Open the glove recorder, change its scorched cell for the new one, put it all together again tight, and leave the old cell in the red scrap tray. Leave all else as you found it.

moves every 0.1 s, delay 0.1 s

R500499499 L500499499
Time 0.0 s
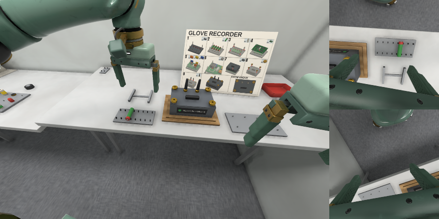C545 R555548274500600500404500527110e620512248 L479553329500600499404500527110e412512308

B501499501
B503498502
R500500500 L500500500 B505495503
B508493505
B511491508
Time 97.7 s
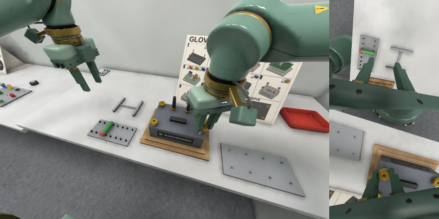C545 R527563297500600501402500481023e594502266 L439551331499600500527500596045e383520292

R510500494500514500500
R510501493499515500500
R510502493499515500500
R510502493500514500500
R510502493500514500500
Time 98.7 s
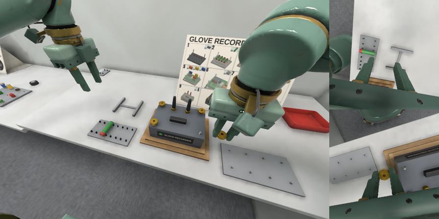C545 R538564291501600500406501534023e604505260 L439551331499600500527500596045e383520292

R510501493500514500500
R509501493500514500500
R509501493500515500500
R510501494500515500500
R510501494500515500500
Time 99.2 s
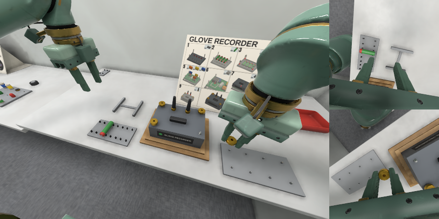C545 R544565287500600500421500562023e610507255 L439551331499600500527500596045e383520292

R510502493500515500500
R510502493500514499500
R510503493500514499500
R511505492500515500500
R514509490500515500500
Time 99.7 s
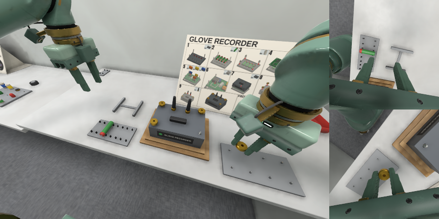C545 R549567284501600500439501580023e614508251 L439551331499600500527500596045e383520292

R516512488500514500500
R517513487500514500500
R517514488500515500500
R516516489500514500500
R514518490500511500500
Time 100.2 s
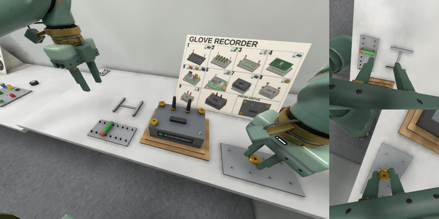C545 R558574278501600500465500594023e622514243 L439551331499600500527500596045e383520292

R508519493500506500500
R502518498
R500511499
R500503500500500500500
hold
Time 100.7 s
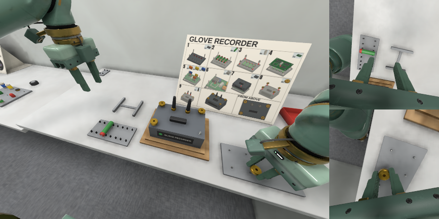C545 R562583275501600500475500597023e625520240 L439551331499600500527500596045e383520292

hold
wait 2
R500501500
R500503500
R500503500
R500503500
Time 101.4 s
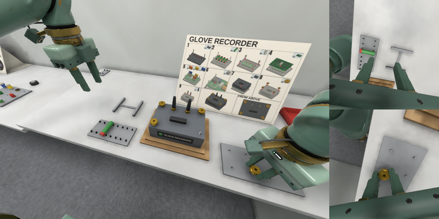C545 R562584275500600500475500597023e625521240 L439551331499600500527500596045e383520292

R500504500
R500504499
R500504499
R500503499
R500503499
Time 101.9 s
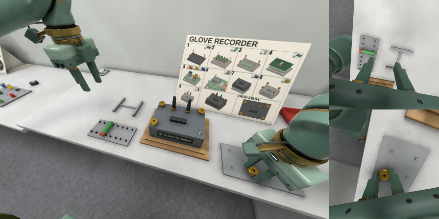C545 R562586275500600500475500597023e625522241 L439551331499600500527500596045e383520292

R500503500
R500502500
R500499500
hold
hold
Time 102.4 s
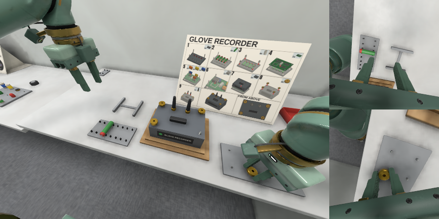C545 R562587275500600500475500597023e625522241 L439551331499600500527500596045e383520292

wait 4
R500500500
hold
R500501499
hold
R500499500
hold
R500500499
hold
hold
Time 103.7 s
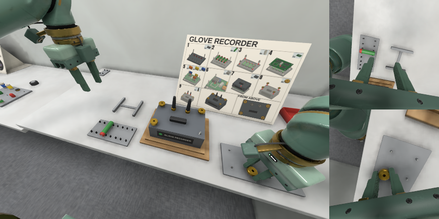C545 R562587275500600500475500597023e625522241 L439551331499600500527500596045e383520292

hold
R500500500500500500515
hold
hold
R500499499
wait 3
